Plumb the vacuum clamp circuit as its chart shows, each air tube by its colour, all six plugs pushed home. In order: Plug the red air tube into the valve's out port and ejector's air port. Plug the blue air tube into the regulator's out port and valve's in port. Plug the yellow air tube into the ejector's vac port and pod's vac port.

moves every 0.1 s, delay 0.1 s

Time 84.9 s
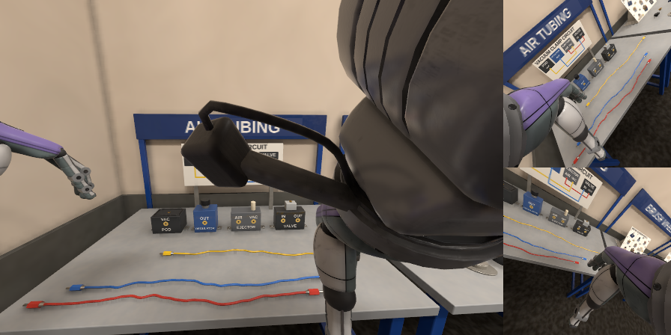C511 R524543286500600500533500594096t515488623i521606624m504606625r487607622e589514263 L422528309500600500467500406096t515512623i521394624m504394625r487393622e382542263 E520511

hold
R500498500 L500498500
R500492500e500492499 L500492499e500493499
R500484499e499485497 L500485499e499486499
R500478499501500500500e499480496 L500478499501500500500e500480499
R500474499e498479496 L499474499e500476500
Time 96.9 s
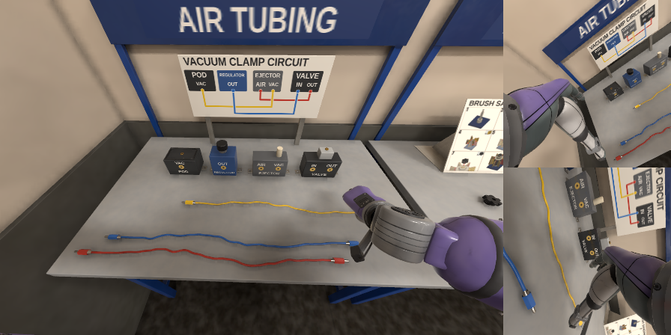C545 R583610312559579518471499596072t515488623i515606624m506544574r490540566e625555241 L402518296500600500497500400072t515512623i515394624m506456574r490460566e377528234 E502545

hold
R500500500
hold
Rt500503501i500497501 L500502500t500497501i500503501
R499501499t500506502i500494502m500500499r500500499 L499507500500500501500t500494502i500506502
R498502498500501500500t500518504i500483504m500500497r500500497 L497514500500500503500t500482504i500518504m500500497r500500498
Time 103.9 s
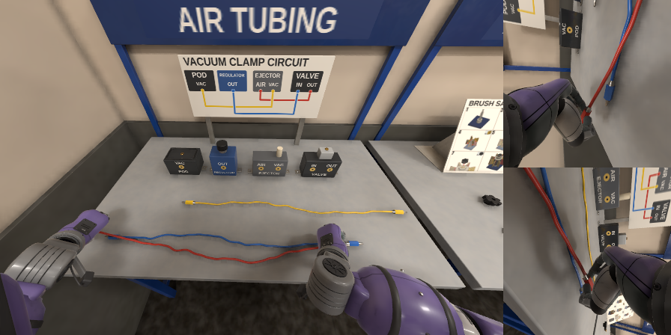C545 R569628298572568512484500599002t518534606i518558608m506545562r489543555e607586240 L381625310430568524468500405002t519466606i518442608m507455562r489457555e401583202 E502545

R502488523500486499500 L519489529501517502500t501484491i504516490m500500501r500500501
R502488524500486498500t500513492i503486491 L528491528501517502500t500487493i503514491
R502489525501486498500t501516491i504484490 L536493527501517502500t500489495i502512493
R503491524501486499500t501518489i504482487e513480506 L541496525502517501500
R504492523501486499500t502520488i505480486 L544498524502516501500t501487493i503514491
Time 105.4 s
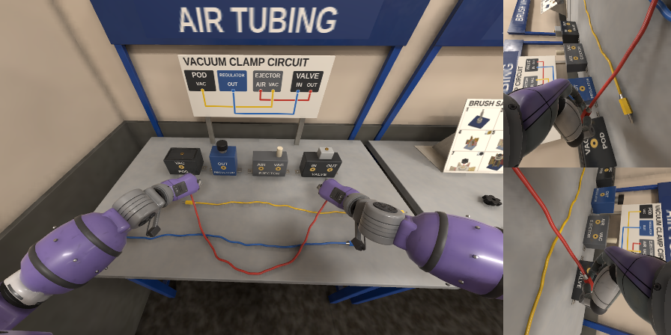C545 R574617339546560566418501557002t518535606i518558608m506545562r489543555e622561244 L452618346470558575407500462002t518465606i519443608m507455563r489457556e400586242 E502545

R507500513502486499500 L552500506502512500500
R507500512502486500500 L552500506501512500500
R508500511502486500500t501520488i505480485 L552500507501511500500
R508500510502486499500t500516491i504483488 L552500507502511500500
R508501511501486500500t500512493i503486491m500501499r500501500 L549501507502510500500
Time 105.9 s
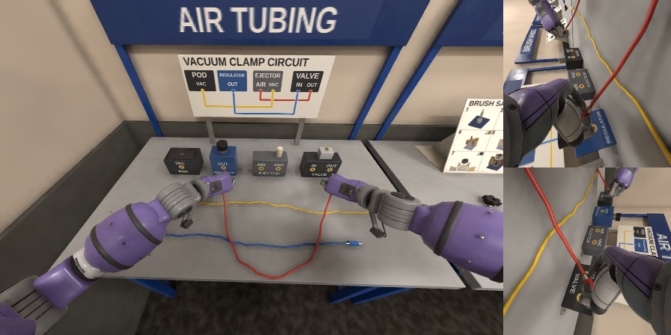C545 R577617345529557577406500535002t518535606i518558608m506545562r489543555e623557244 L478618350484556581402500481002t518465606i519443608m507455563r489457556e409591253 E502545

R508502512501486500500t499508496i502489494 L546502508501509500500
R508502513502487500500t500511494i503487491 L543502508501508500500
R508503513502488500500t499509495i502489493m500499501 L540502508501507500500
R507504512502489500500 L537502508501507500500t502480487i504520484
R506504511501491499500 L532502508500506500500i505521484
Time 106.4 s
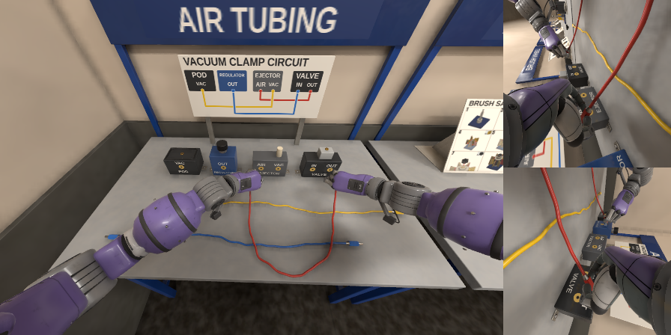C545 R581619353508554584400500509002t517534606i518558608m506545562r489544555e622553252 L505619355498553585400500498002t518465606i519443608m507455563r489457556e426593267 E502545

R504503508500494499500t500509496 L523502506500504499500t503478486i505522483
R503500505500496500500 L514501504500503499500t502482489i504519486m500500499r500500499
R501500502 L506500501t501486492i503516489
Lt500490495i502512493m500499499
Lt500491495i502511493
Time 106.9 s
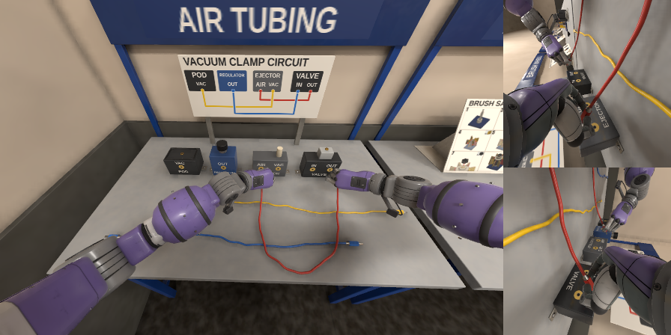C545 R582619355502553585400500502002t517534606i518558608m506545562r489544555e621553255 L512620357502553584400500502002t518465606i519443608m507455562r489457555e430593271 E502545

hold
Lm500500501r500500501
hold
hold
R500502501496499500500 L500502501496500501500
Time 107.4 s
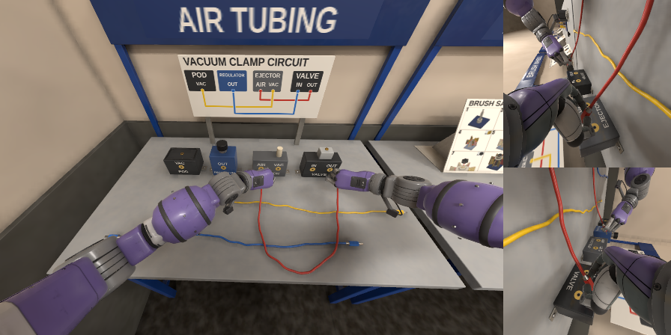C545 R582619355502553585400500503002t517534606i518558608m506545562r489544555e621553255 L512620357502554584400501502003t518466606i519442608m507454562r489457556e430593271 E502545

R500504503491499500500 L500503503492501501500
R500505505487498500500t501510495i503488492 L499504505487502501500e500486517
R500506505483498500500t500509496i502489493 L499506506483502501500t501489495i502512492
R500506506482498500500t501512494i503487491 L500506506482503501500
R501507506482498500500t501514493i503485490r500499501 L501506507482503501500t501487493i503514490
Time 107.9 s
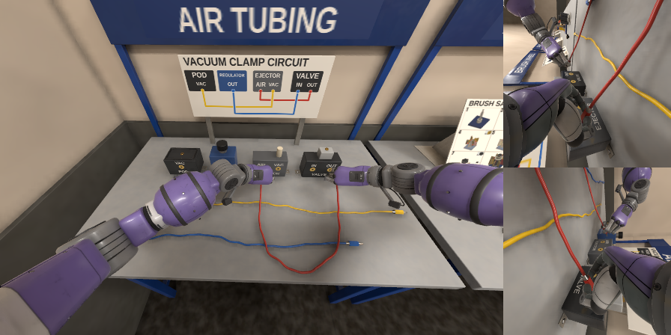C545 R582623357499573568400500499002t517534606i518558608m506545562r489544555e616546267 L512623358504573568400499506003t518466606i519443608m507454562r489457556e431585281 E502545

R501507507483498500500t501517491i504483488 L501506507483502501500t501484491i503516489
R501506508486498500500t501516491 L501505507486502501500t502482490i504518487
R500505507492499499500t501513493i502486490 L500503507492501501500
R499503506t501509496i502489493r500501499 L500502506497500500500t501487494i502514491m500500499r500500499
R500501503499500500500 L500501503499500500500t501491495i502511493
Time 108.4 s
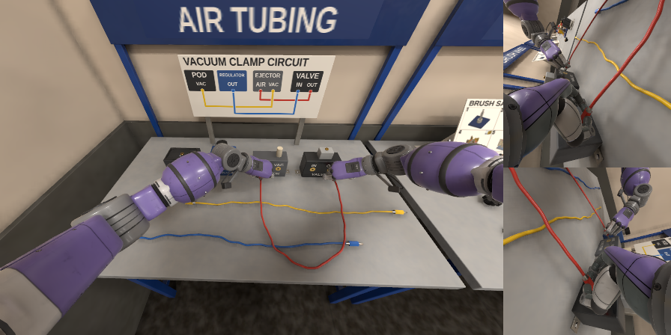C545 R582626360498585552400500496002t517534606i520557608m506545562r489543556e609545277 L512626361504585552400499509003t518466606i519443608m507454562r489457556e436579287 E502545

hold
R500500500 Lm500500501
hold
hold
R500501502 L500500502500498500500
R501502504 L501500504500497500500
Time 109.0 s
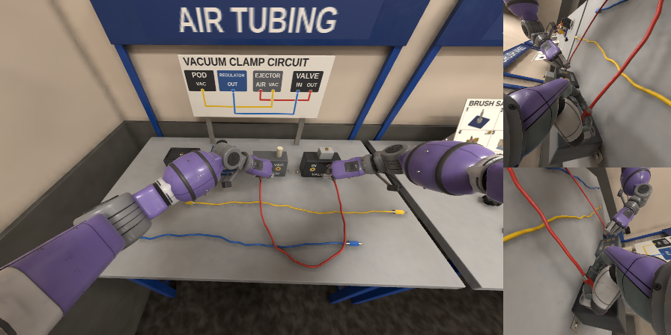C545 R582627360498586552400500496002t517534606i518558608m506545562r489544555e608545278 L513626362504585552400499509003t518466606i520443608m507454563r489457555e437579288 E502545

R500501505 L501500505500497500500
R500500505 L500499505500498500500
R500500504 L500499505
R500500504 L500500505
R500499504 L501500505
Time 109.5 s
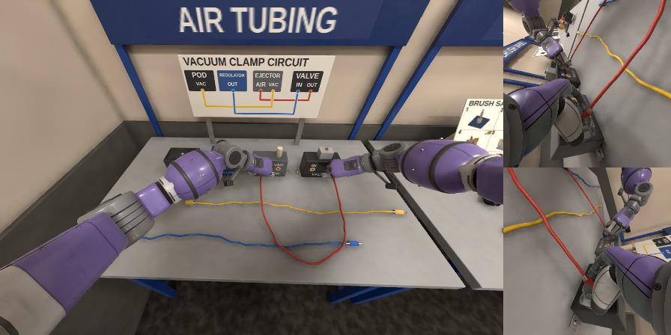C545 R582627363498586552400500496002t517534606i518558608m506545562r489544555e606546280 L513626364502586552400499505003t518466606i520443608m507454563r489457555e439579289 E502545

R500499504501500500500 L500500505501499500500
R500499503507500500500 L499500503507499500500t501488494i501513491m500501500r500500501
R500499502512500500500t501512494i503487492r500499501 L499500502513500499500t501486493i502515490
R500499501515500499500t501514492i503485490 L499499501515500499500t501483491i502517488
R500498501517500499500t500512494i503487492 L499499501516500500500t502481489i503519486
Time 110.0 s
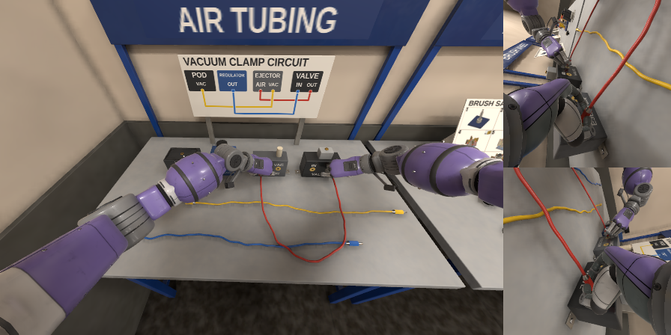C545 R582627364498580559400500496002t518534606i518558607m506545562r489544555e607548278 L513626366502580560400499504003t518466606i520443607m507455563r489457556e438580287 E502545

R501498501518500500500t500514493i503485490 L498499502517500500500t502478486i505521484
R501497501517500500500t500517491i504483488 L498498501517500499500i505522483
R500497501516500500500t500519488i504481486 L498497501517499499500
R500497501516500500500t501522486i504479484 L498497501516499499500
R501498501510500500500t501523485i505478483 L498496501510500499500
